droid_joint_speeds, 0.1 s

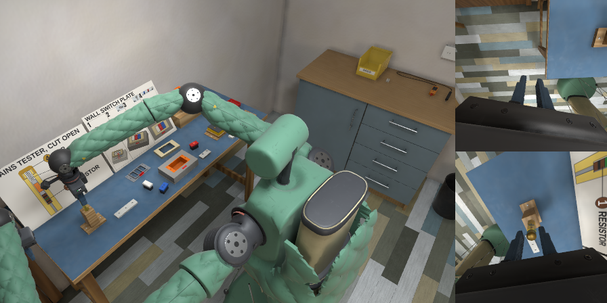R joints 122 -23 -112 64 -48 76 168, 648 474 990, 0 0 -100, 100 -5 0, 31. L joints 126 94 -107 106 92 -108 3, 552 723 983, 0 0 -100, -17 -98 0, 20. Torso joints 505. Camera -308 646 1987, 51 -52 -69, -72 -70 0

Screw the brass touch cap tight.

[-0.04, 0.01, 0.04, -0.01, -0.06, 0.04, -0.29, 0.72, 0.00, 0.00, 0.00, 0.00, 0.00, 0.00, 0.00, 0.81, 0.001]
